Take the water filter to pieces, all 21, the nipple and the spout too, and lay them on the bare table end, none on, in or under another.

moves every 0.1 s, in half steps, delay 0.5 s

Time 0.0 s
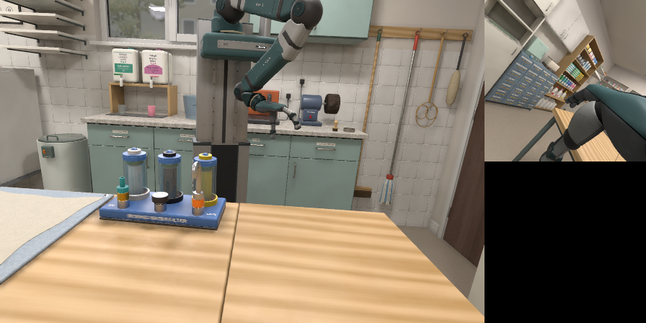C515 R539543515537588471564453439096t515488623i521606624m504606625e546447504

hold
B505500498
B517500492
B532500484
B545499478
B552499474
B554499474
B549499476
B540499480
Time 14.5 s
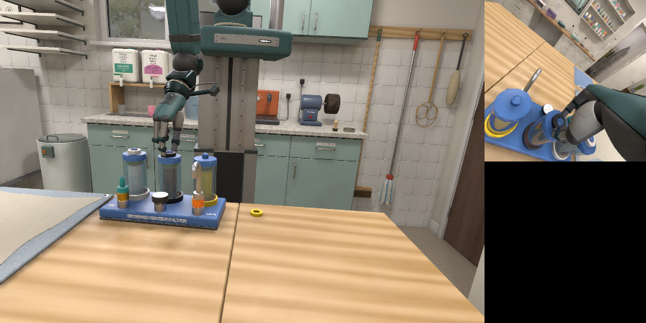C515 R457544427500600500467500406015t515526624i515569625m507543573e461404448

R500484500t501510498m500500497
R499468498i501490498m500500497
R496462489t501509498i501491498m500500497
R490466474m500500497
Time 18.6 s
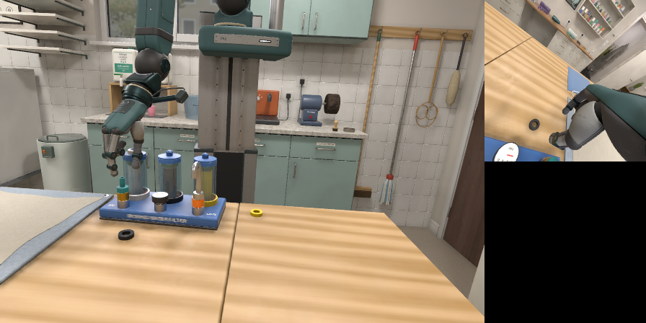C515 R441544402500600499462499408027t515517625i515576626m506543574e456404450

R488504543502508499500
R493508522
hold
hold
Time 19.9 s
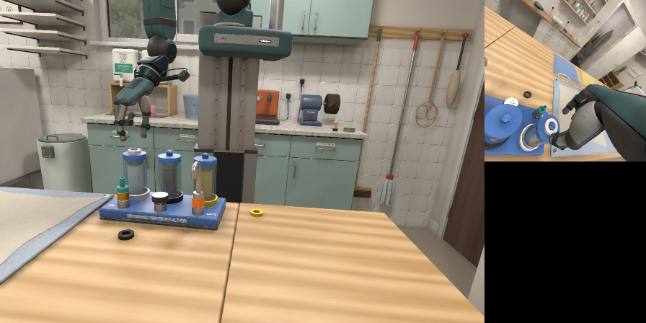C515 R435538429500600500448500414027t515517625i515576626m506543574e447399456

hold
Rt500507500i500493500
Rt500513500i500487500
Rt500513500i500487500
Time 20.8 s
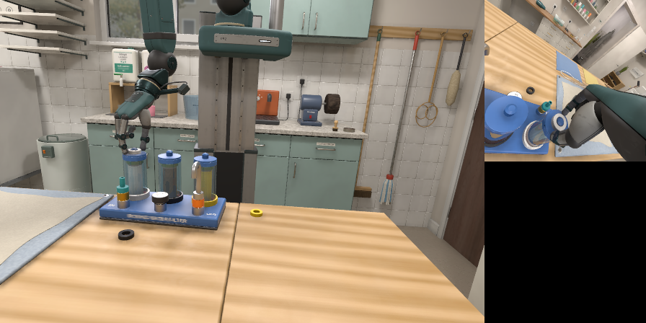C515 R435544429500600500449500414015t515526625i515568626m506543574e446403455

Rm500500497
Ri502488497m500500497
hold
R500496500m500500497
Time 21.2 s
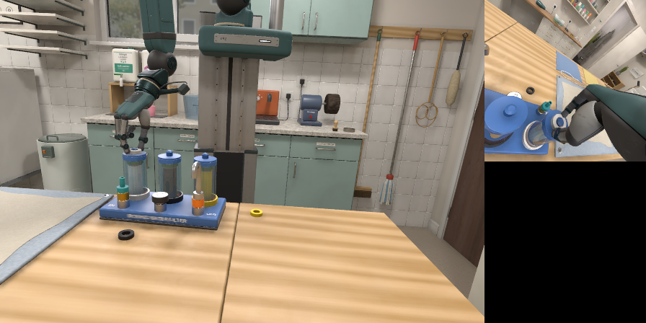C515 R435544429500600500449500414013t515527624i515566626m506543572e446403455

R500484500
R502470499m500500497
R507462491500498500500
R515464477500494500500m500501498
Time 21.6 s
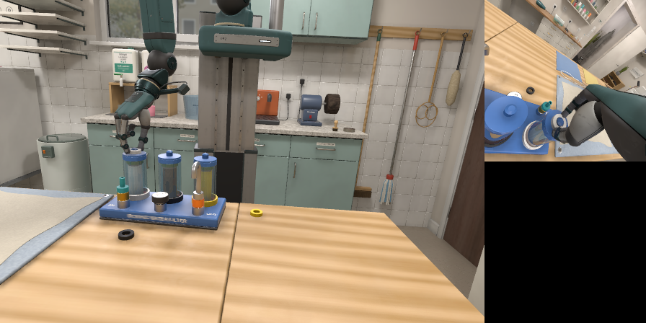C515 R435544429500600500449500414013t515527624i515566626m506543568e446403455

R530482455500488500500
R545502432500482500500
R553518419500480500500
R557528417500480500500
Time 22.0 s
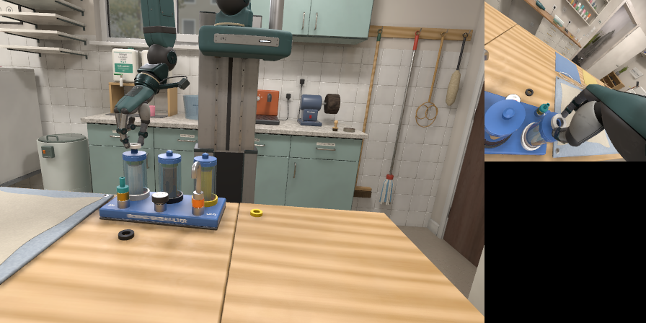C515 R435538428500600500450500414013t515527624i515566626m506543565e448398457

R557536419500480500500
R558540421500482500500
R556542422497484499500
R554546422497486499500
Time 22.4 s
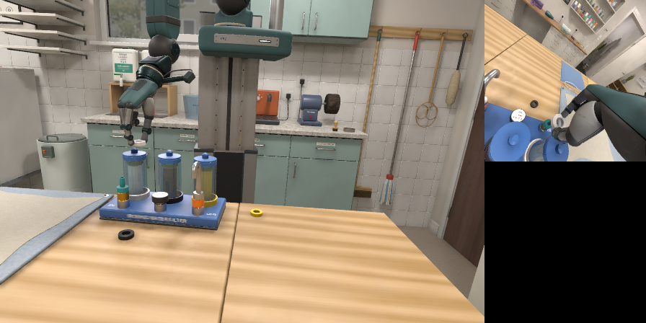C515 R444538415500600500460500408013t515527624i515566626m506544564e456398452

R555550424500486500500
R553552425500486500500
R552554427498488501500
R551558430497488499500
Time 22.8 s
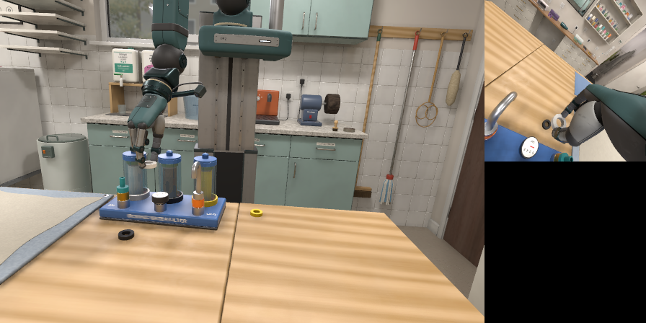C515 R456546398500600500473500404013t515527624i515566626m506544564e465408445

R548564433497490499500
R542568440498492501500
R531566457498494501500
R518560474498496501500
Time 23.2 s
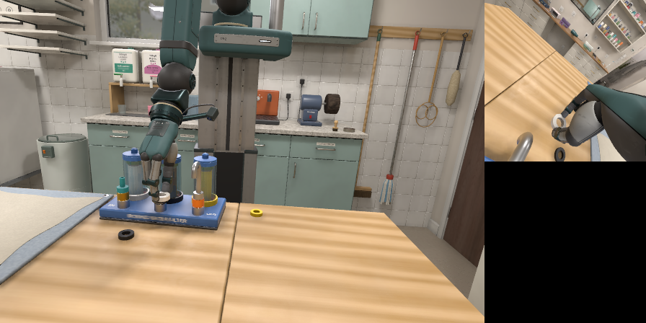C515 R467558381500600501484501401013t515527624i515566626m506544564e473423440

R508546488
R503532497
R500516500
hold
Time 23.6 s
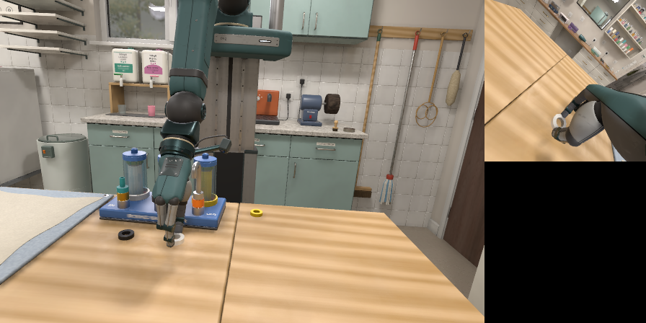C515 R475572368500600501490501400013t515527624i515566626m506544564e479442439

hold
Rt499508498i501491498m500501499
R500498500t500503499i501497499m500500499
R500496500t500499500i500501500m500499500
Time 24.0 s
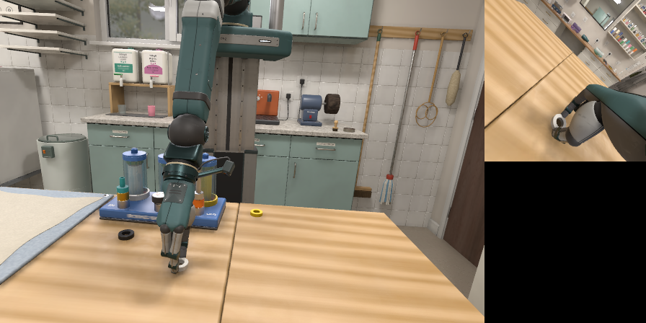C515 R477580367500600500491500400013t515527624i515566626m506544564e480451440

R500494500t501497500i500503500m500499501
R500480500t501495500i500505500m500500501
R500460500t500491500i500510500m500500505
R500438500t500494500i500507500m500500506
R500420500m500500506
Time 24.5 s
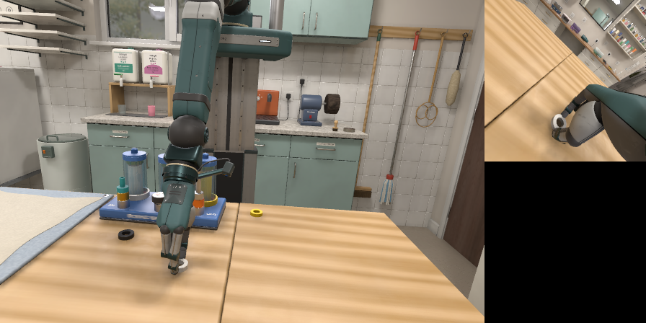C515 R477580367500600500491500400015t514526624i515567626m506545563e480451440

R500406500m500500506
R500400500i500499500
R501406502503498501500
R502414510501494504500m500500501
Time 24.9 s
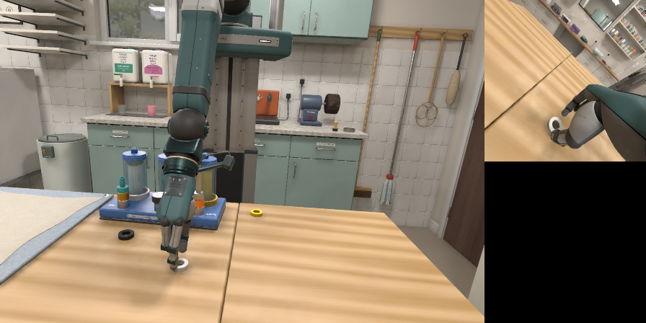C515 R477573367500600500491500400025t515519624i515575626m506544566e479442439

R509428537501478515500m500500501
R516442567499462526500
R521458586498450535500
R523472596500444540500
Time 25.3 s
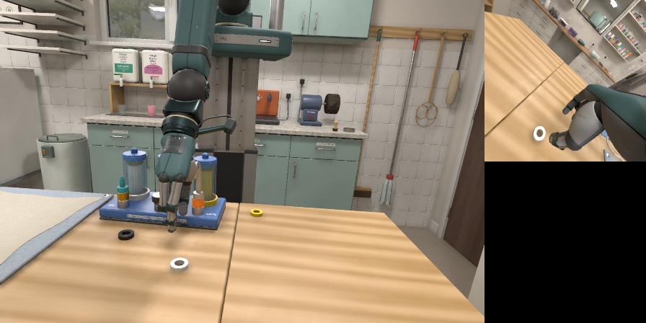C515 R477553367500600499491499400028t515517624i515576626m506544573e479421439

R523486602499442543500
R524494604499442543500
R523502602498442541500
R520508595497446539500
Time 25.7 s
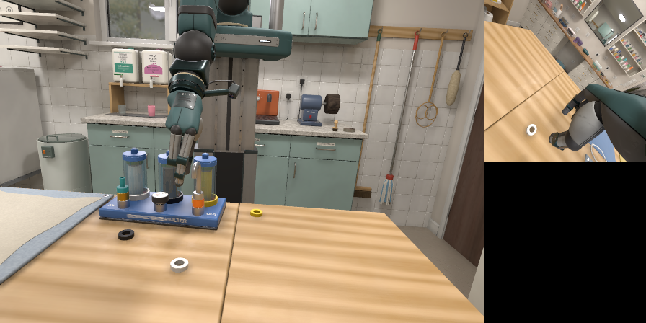C515 R478538377486599497512498401027t515517624i515576626m506544574e482404443

R514516572498458530500
R508522544499474520500
R503516520499488509500
hold
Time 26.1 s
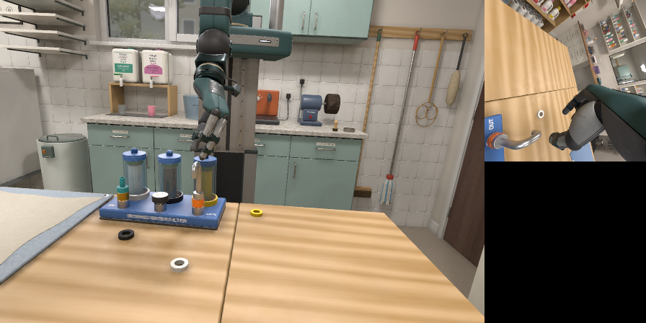C515 R483534399459590482552507415027t515517624i515576626m506544574e487397446

hold
hold
hold
R494512496500502500500t500505500i500494500
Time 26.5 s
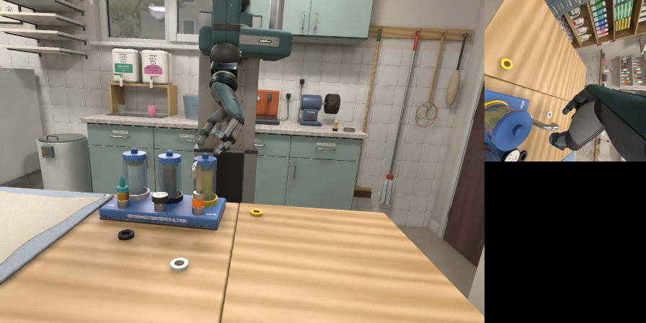C515 R485537412449580468571518432027t515517624i515576626m506544574e489400445

R486526490500504500500
R481536488500506500500t500505500i500494500
R478540487500506500500t500504500i500495500
R481534490t500504500
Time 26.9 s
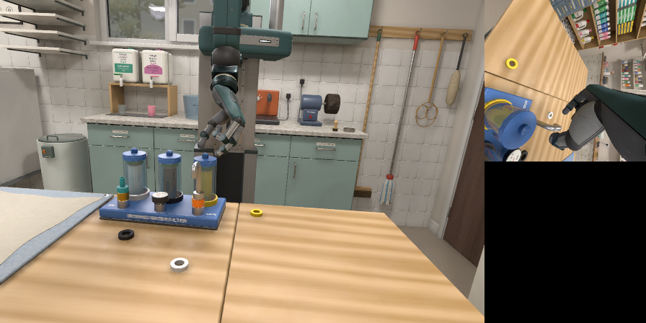C515 R485538412449580468571518432027t515517624i515576626m506544574e489400445

R487522494500502500500t500501500i500497499
R493510498500502500500t500506499i500493498m500500499
R498504501t500502500i499500500m500500501
Rm500500501
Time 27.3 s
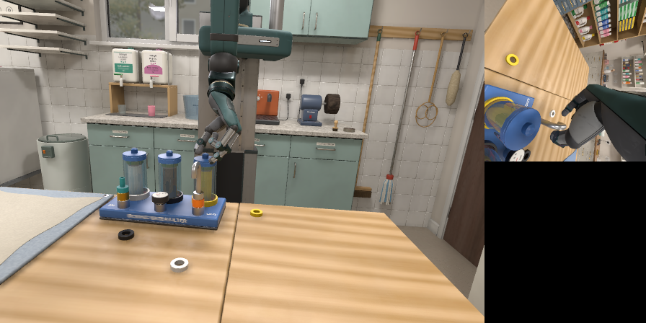C515 R482544410448580470569518430019t515522624i515570626m506544574e487407442

Ri500503501
Rt500504500i501495500
Rt500505500
Rt500505500i500494500
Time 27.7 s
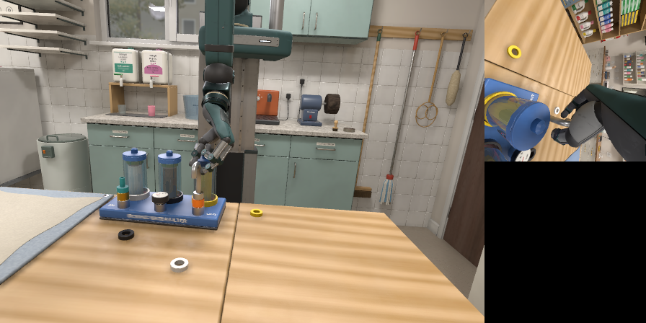C515 R479548409447580471568519429012t515527624i515564625m506544574e485410441

Rt500504500i500495500
Rt500504500i501495500m500500499
Rt499504500i500499500
Rt500504500
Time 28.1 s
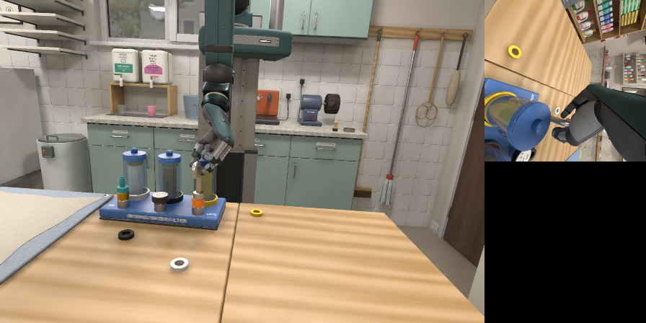C515 R479548409447580471568519429008t515530624i516563626m506544575e485410441

Rt500501500i500496499
Rt501507498i502489497m500500499
Rt501513495i503482494m500500497
Rt502517493i504479492m500500497
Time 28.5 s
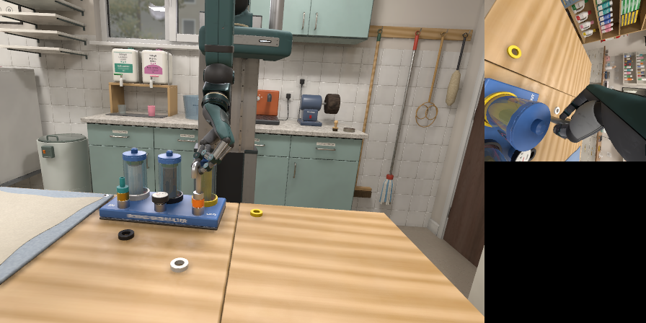C515 R479548409447580471568519429002t515534625i516560626m506544574e485410441

Ri503481492m500500497
Rt501518494i502480492m500500497
Rm500500497
Rm500500497
R498498501
R498490501m500500497
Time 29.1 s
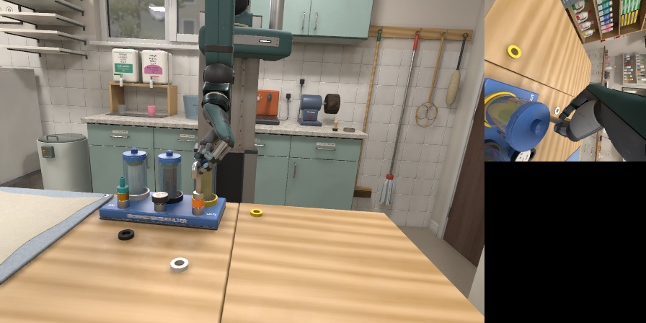C515 R479548408447580471568518429000t516536624i518557626m506544571e485410441

R498480501
R498474501m500500497
R500472500
R503470497499502498500
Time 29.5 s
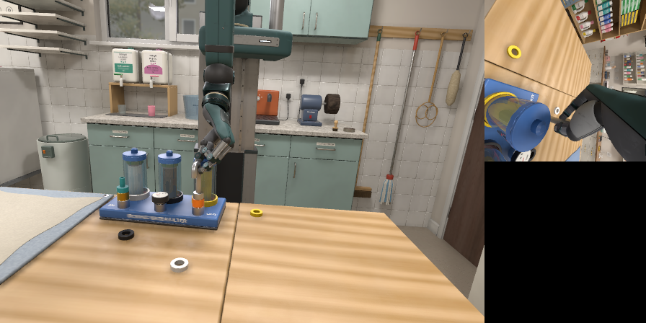C515 R479548409447580471568519429000t515536624i516558626m506544567e485410441

R507470491498506494500t502518493m500501498
R520476480492512484500
R534486466484520474500
R544500458481524466500
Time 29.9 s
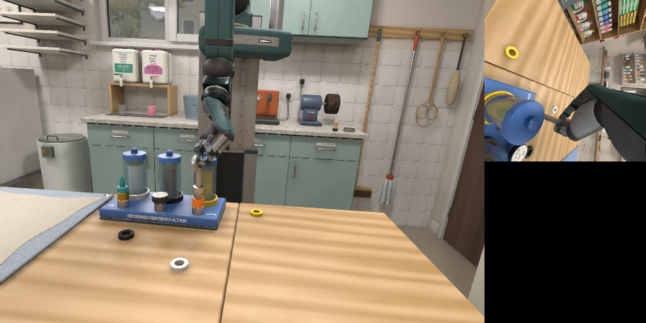C515 R479543409447580471568518429000t515536624i516557626m507544564e485405443

R549512454480526463500
R550518452480526458500
R551522453480524456500
R551528453481522456500
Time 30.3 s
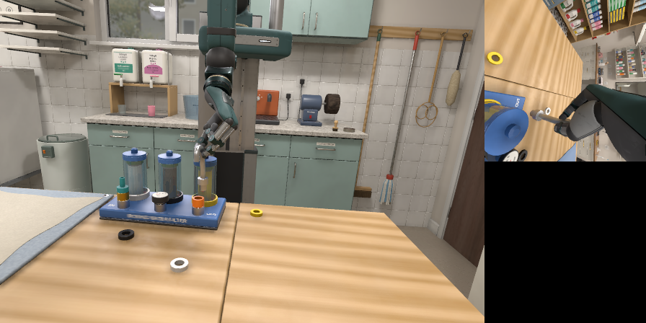C515 R484538404454584470562506422000t515536624i516557626m507545562e488402444

R551532453481522454500
R551536453482520451500
R551538453481518449500
R551542453482518447500
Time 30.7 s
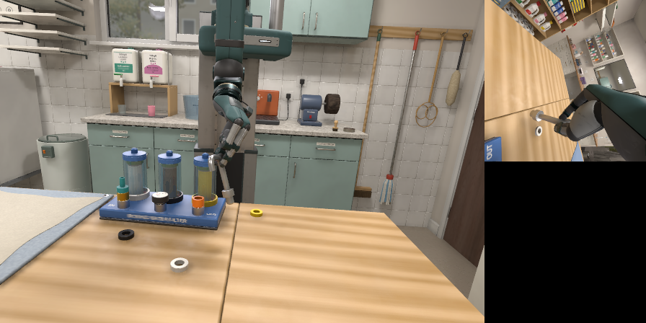C515 R495542394474590465543478412000t515536624i516557626m507545562e493411441

R551548453484516446500
R550552452484514446500
R550558452484512444500
R551566453486508444500
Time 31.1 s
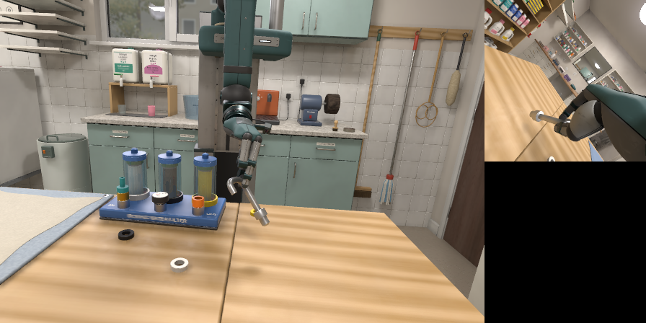C515 R507549382501589455516455412000t515536624i516557626m507545562e497427439

R546572457488506449500
R531570469491504463500
R515560484494502477500
R504534494
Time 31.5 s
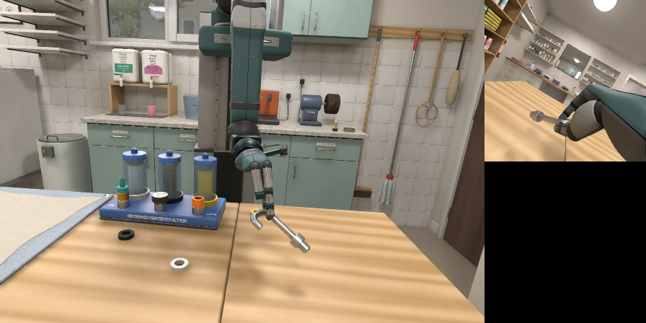C515 R519560371531577444485445418000t515536624i516557626m507545562e501450441

R498510501499500498500
hold
hold
hold
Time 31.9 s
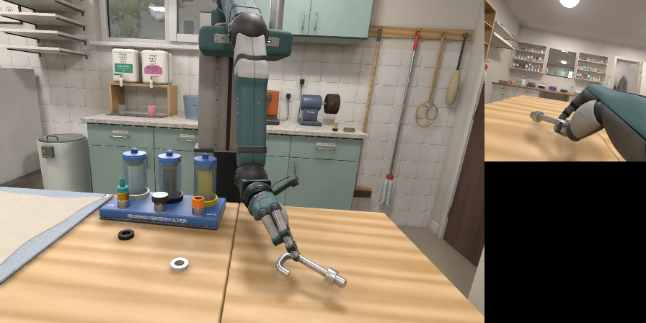C515 R528574364549561438467447422000t515536624i516557626m507545562e501479453

R496500512
R492502524
R490506531
R491510533500500500500
R493512528
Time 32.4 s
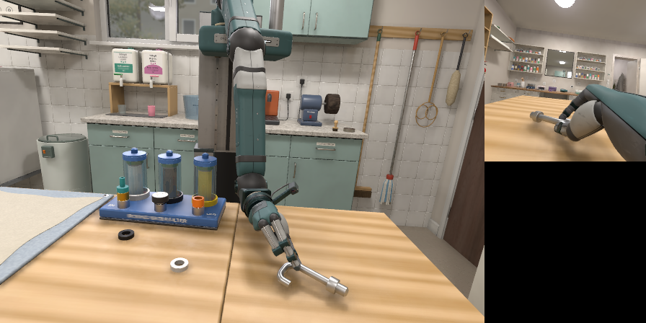C515 R528576364550560437466447422000t515536624i516557626m507545562e501481454

R497514520
R497510510
hold
R500500500
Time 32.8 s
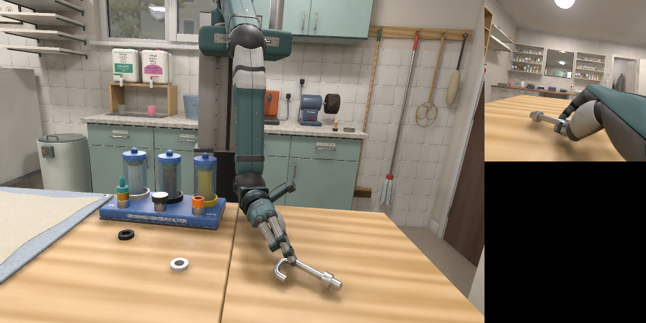C515 R526576369550560437466447422000t515536624i516557626m507545562e501479453

hold
Rt502514495i502485494
Rt501505499i501495499
R500498500t500499500i500501500
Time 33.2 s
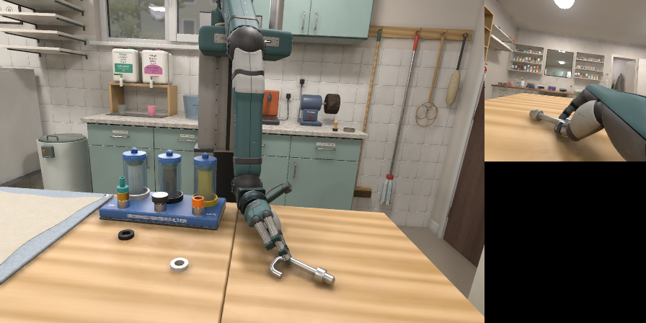C515 R525579373549560437466447422000t515536624i516557626m507545562e501480454

R500496500t500497500i500503500
R500494500t500495500i499505500
R500494500t500490500i499510499m500499505
R498492501t500493500i499508499m500499504
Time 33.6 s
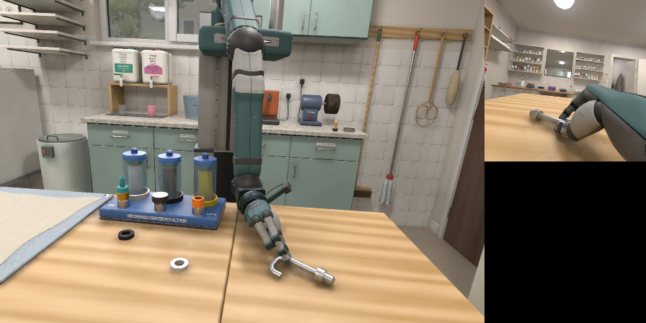C515 R525579373550560437466447422001t515536624i516557626m507545562e501480454

R493480509500502500500t501497500i500504500m500499508
R485466518m500500505
R484462521500502500500t500501500i500499500m500501504
R485462518m500500502
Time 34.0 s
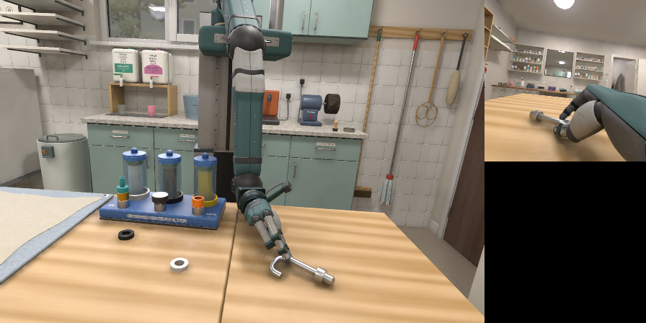C515 R525578373550560437466447422007t515531624i515562626m507545562e501479453

R493460511m500500502
R499462503499500498500m499500502
R500478500m499500502
Rm500500502
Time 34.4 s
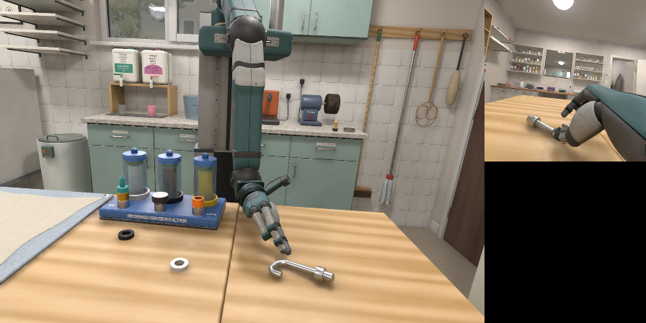C515 R523572375549560437465447423015t515526625i515568626m507544570e501470448

hold
hold
Rt500499500i500502500m500500501
Rt500491502i500511502m499500511
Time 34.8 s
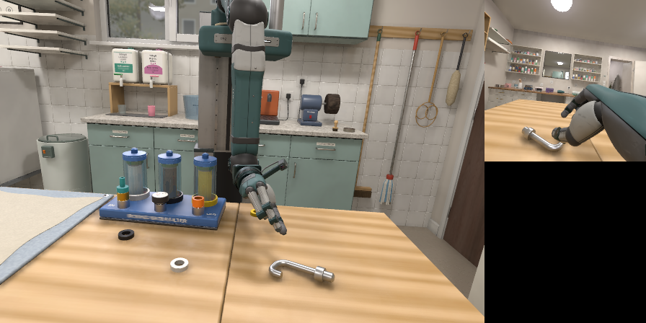C515 R521564377549560436464447423014t515527624i515567625m506544573e501463445

Rt500477502i501522502m498514535
Rt500468499i502530499m497537546
Rt500471497i505526497m498557536
Ri505516497m500542516
R500498500m501525501
Rm501512499
